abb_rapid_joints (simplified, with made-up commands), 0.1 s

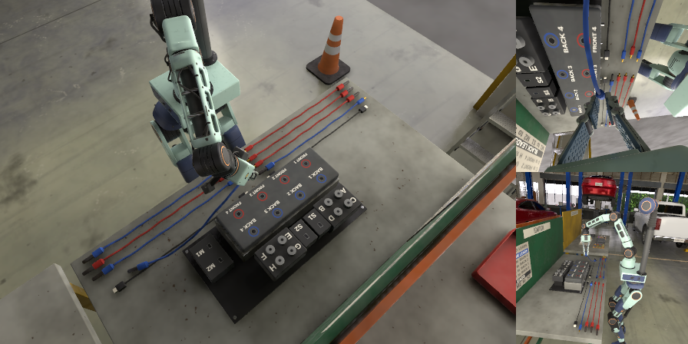R joints 24 27 1 93 21 80 44, 466 -77 271, -13 45 -88, -96 -27 1, 16. Torso joints 380. Base. Camera 881 -370 1161, -39 31 -87, 63 78 -1
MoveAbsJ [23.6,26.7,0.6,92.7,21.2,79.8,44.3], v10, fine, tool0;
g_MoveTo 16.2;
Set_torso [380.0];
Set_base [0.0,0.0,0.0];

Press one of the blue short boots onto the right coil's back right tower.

MoveAbsJ [19.4,26.0,0.4,89.4,16.1,77.9,46.9], v200, fine, tool0;
g_MoveTo 9.2;
Set_base [-0.2,0.1,0.0];
